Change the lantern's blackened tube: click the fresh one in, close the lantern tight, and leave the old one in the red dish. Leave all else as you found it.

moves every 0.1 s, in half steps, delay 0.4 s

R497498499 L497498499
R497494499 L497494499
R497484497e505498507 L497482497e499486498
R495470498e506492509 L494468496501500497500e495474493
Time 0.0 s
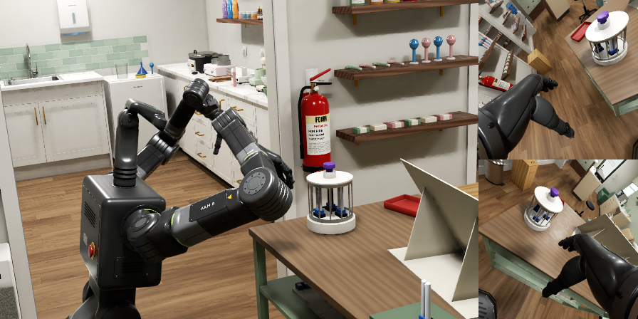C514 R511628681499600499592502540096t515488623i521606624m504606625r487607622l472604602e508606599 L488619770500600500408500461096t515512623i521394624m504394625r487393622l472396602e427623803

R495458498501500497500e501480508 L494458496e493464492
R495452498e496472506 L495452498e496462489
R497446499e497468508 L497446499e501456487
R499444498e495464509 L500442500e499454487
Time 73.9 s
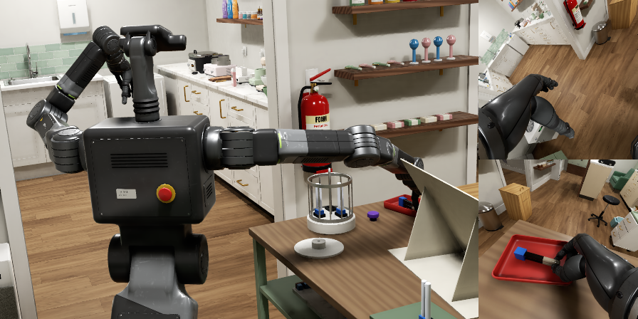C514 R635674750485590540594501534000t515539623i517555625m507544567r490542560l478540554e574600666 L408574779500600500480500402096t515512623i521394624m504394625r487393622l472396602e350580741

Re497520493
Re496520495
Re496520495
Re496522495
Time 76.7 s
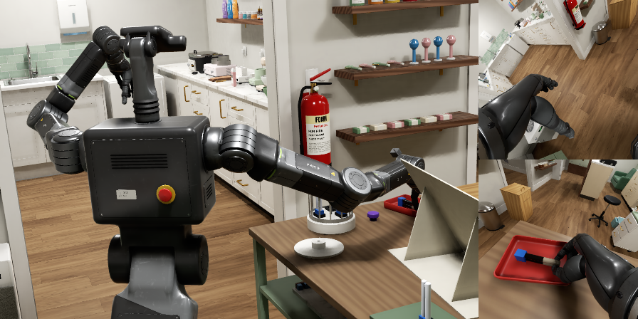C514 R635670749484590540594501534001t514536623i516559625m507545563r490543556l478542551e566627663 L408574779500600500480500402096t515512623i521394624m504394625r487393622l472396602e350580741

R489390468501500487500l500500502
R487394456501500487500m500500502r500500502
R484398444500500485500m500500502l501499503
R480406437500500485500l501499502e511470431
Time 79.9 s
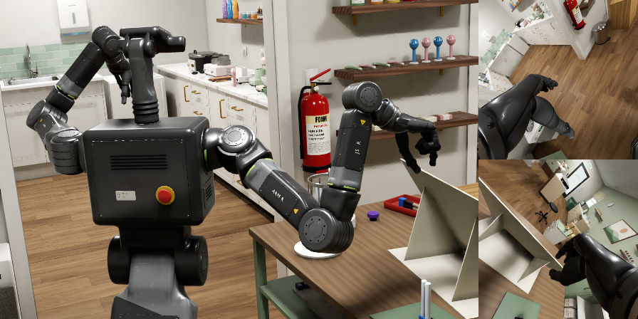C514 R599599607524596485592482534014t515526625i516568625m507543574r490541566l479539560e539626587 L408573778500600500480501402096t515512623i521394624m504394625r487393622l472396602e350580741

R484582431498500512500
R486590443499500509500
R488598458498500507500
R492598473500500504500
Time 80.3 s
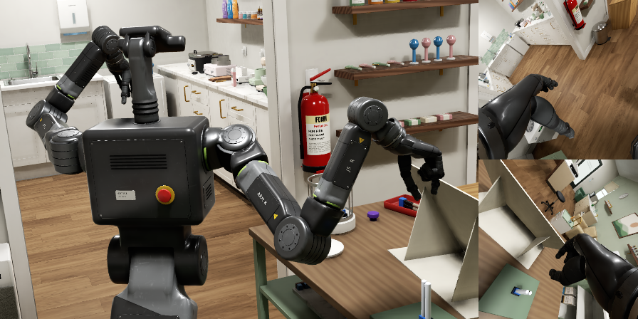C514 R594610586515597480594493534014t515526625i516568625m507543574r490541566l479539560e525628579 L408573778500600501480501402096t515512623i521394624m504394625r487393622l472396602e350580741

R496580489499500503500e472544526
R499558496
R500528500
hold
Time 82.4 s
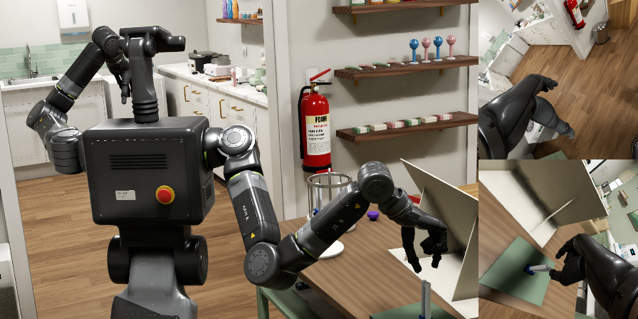C514 R590643572506598480594501535014t515526625i516568625m507543574r490541566l479539560e509643585 L408573778500600501480501402096t515512623i521394624m504394625r487393622l472396602e350580741

R499526503
R498514501500500500500
hold
hold
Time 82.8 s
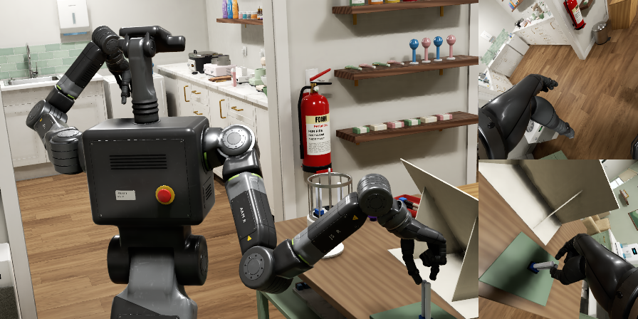C514 R589650571506598479594501535010t515529624i516565625m507543574r490541566l479539560e506646587 L408573778500600501480501402096t515512623i521394624m504394625r487393622l472396602e350580741

hold
Rt500505500i500493500
hold
R501496504500498500500t500505500i501493500
Rt500505500i501493500
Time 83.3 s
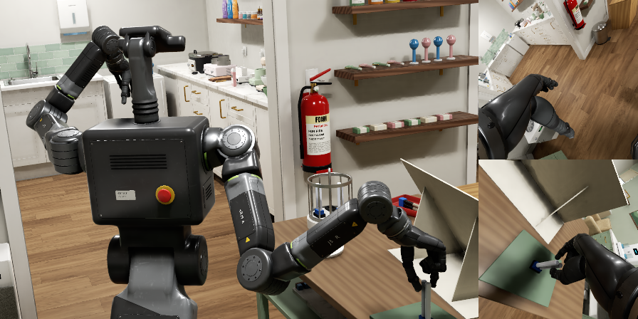C514 R589653570506598479594502535010t515529625i516565626m507543574r490541566l479539560e505648588 L408573778500600501480501402096t515512623i521394624m504394625r487393622l472396602e350580741

R499498503t500501500i501495500
R497496503t500505498i500494497
R499488503t501510496i501491495m500500497r500500497l500500498
R501478502500502500500t501514495i502489495l501500497
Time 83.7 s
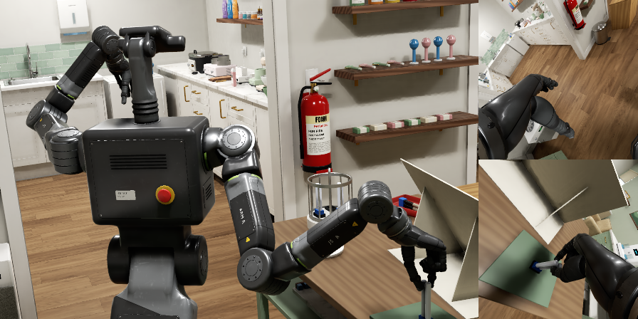C514 R589653571506598479593502536002t515534625i516559626m507543574r490541566l479539560e505648588 L408573778500600501480501402096t515512623i521394624m504394625r487393622l472396602e350580741

R500468504t501512496m500500497r500500497
R497462514500498500500m500500497r500500497l501501497
R492456533500490500500m500500497
R490454556500480500500m500500497r500500497l500500498e516492496
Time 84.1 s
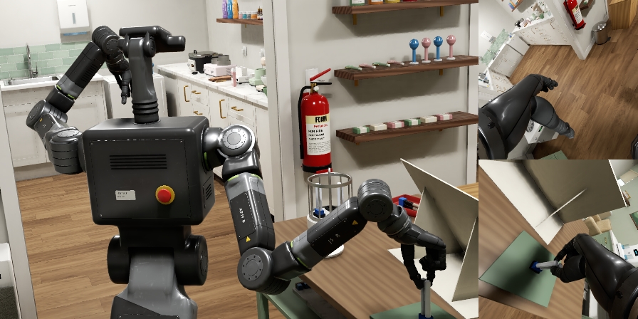C514 R589651571506598480593502536001t515534624i516557625m507543572r490541564l479539558e505647588 L408573778500600501480501402096t515512623i521394624m504394625r487393622l472396602e350580741

R489456575500472500500m500500497r500501497l500500498e516492496
R488456589500466500500e504480483
R484458596500464500500m500500497r500501497l500501498e505476481
R481458600500462500500
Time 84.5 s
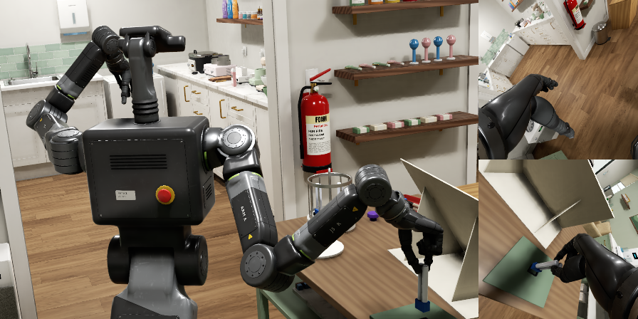C514 R588644575507598480592502540000t515535624i516557625m507543569r490541561l479540555e507644585 L408573778500600501480501402096t515512623i521394624m504394625r487393622l472396602e350580741

R482458602500460500500
R484458601501460502500m500501498r499501499l500501499e528468483
R485460603503458501500e531462481
R483458604503456501500e545468495
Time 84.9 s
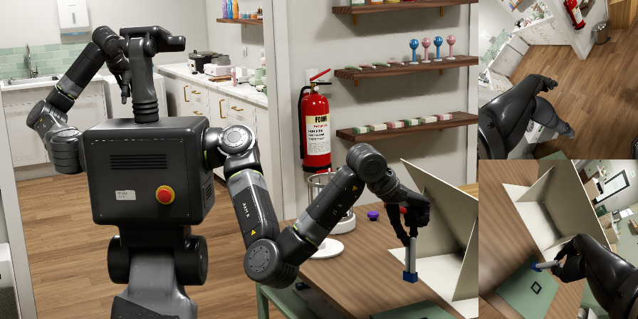C514 R586635594512598482579502561000t515535624i516557625m507543565r490541557l479540552e509641583 L408573778500600501480501402096t515512623i521394624m504394625r487393622l472396602e350580741

R482460602502454499500e559476509
R481460604500452500500
R482464606501450502500
R481464604501450502500
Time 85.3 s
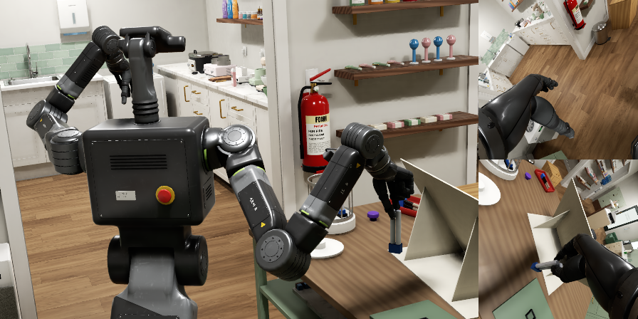C514 R583626615517598486557502582001t515535624i516557625m507544563r490542556l478541551e516635580 L408573778500600501480501402096t515512623i521394624m504394625r487393622l472396602e350580741

R483464604502450499500
R483464604502450499500
R483466605501452502500
R483466605501454502500e582466560
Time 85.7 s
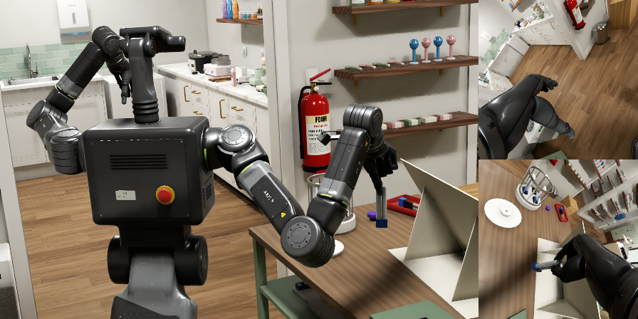C514 R579617640521598494520502598001t515535624i516557625m507544563r490542556l478542551e534628584 L408573779500600501480501402096t515512623i521394624m504394625r487393622l472396602e350580741

R482466606502454499500t502511497m500501500r500501499
R482468606502452499500
R482470606500452500500
R482470608500450500500
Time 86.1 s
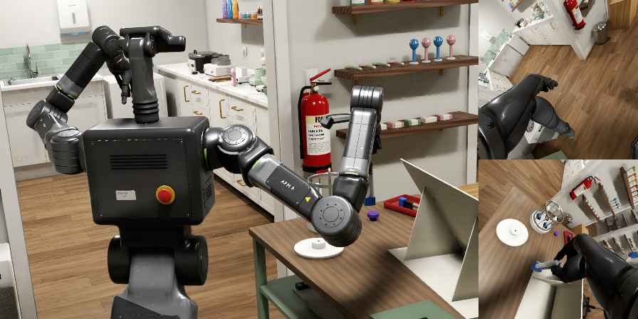C514 R576611659521598500488502599000t515535624i516557625m507544563r490542556l478542551e547622590 L408573778500600501480501402096t515512623i521394624m504394625r487393622l472396602e350580741

R482472606502448499500
R481474604502446499500
R483478599502446499500
R484480595502446499500
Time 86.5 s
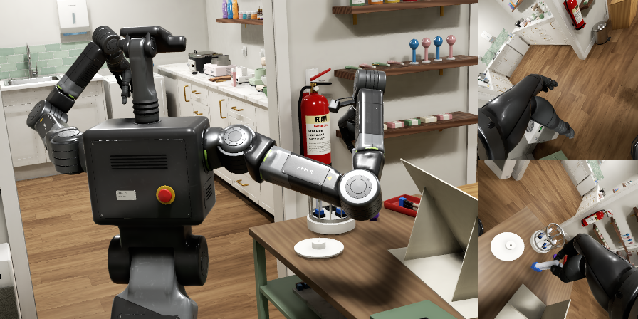C514 R573604684519598509450502587001t515535624i516557625m507545563r490543556l478542551e566609609 L408573779500600501480501402096t515512623i521394624m504394625r487393622l472396602e350580741

R484484590503446501500
R484488586501446502500
R487494582500446500500
R488498578501448497500e498430587
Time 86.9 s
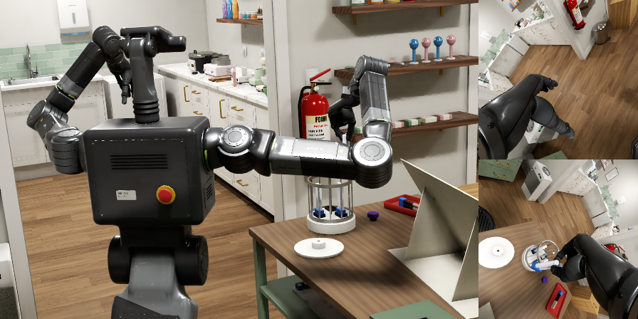C514 R570600704515598515423502564001t515535624i516557625m507545563r490543556l478542551e573598621 L408573779500600501480501402096t515512623i521394624m504394625r487393622l472396602e350580741

R486504574502446499500e490428590
R487510572502446499500e482436595
R489528565502446499500e476452598
R493540552502446499500e474470592
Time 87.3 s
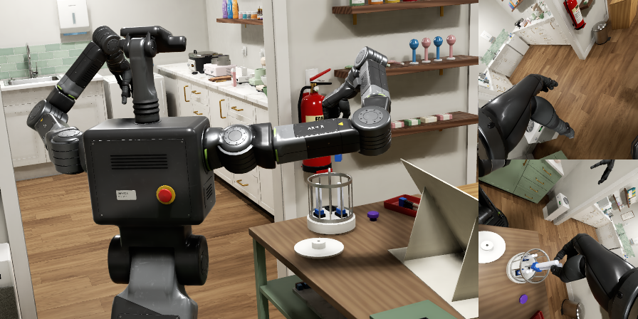C514 R568599722507598519404501529001t515535624i516557625m507545563r490543556l478542551e576583640 L408573779500600500480501402096t515512623i521394624m504394625r487393622l472396602e350580741

R494544533502452499500e475480574
R495546515502458499500e482492552
R498528501502474499500
R497506499
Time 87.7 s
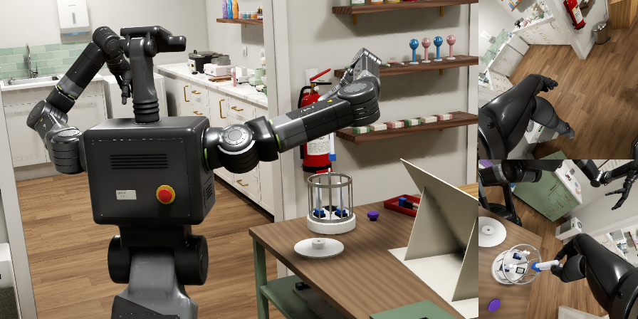C514 R566603738499598521401501489001t516535624i516557625m507545563r490543556l478542551e573570661 L408574779500600500480500402096t515512623i521394624m504394625r487393622l472396602e350581741

R497498499499498498500
hold
R497498499
hold
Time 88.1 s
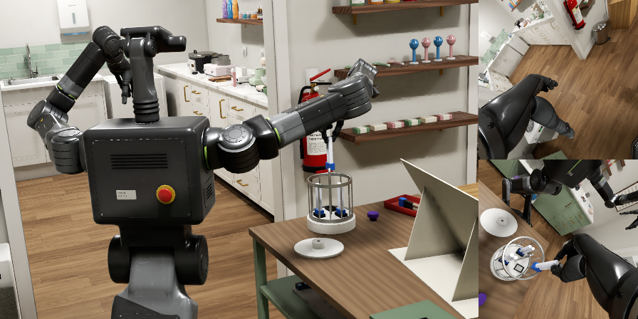C514 R565611741493598521407501464001t516535624i516557625m507545563r490543556l478542551e569568672 L408573779500600500480500402096t515512623i521394624m504394625r487393622l472396602e350580741

hold
hold
hold
hold
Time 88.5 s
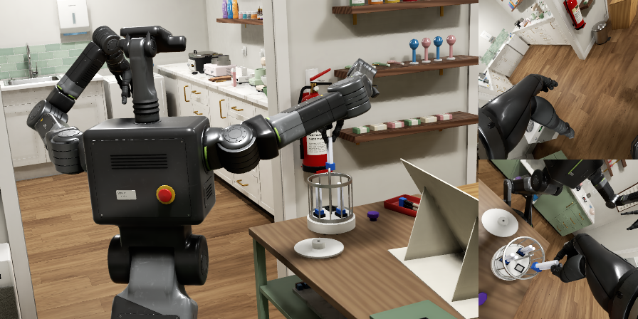C514 R565611742494598520407501464001t516535624i516557625m507545563r490543556l478542551e569568673 L408573779500600500480500402096t515512623i521394624m504394625r487393622l472396602e350580741

R497496497
R496496495
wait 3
R494516496
R494534496500502500500
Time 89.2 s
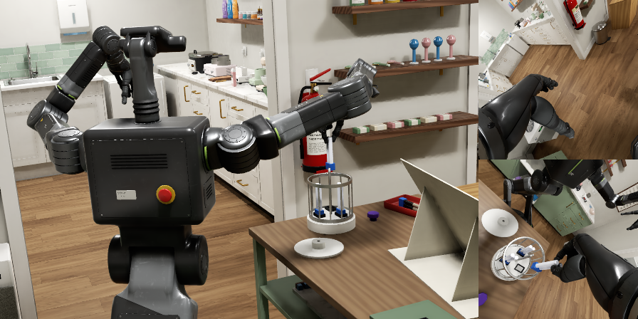C514 R565611741494598520407501464001t516535624i516557625m507545563r490543556l478542551e569568672 L408574779500600500480500402096t515512623i521394624m504394625r487393622l472396602e350580741

R496550495500504500500
R496558495e504508494
R496564495e501502497
R495560498
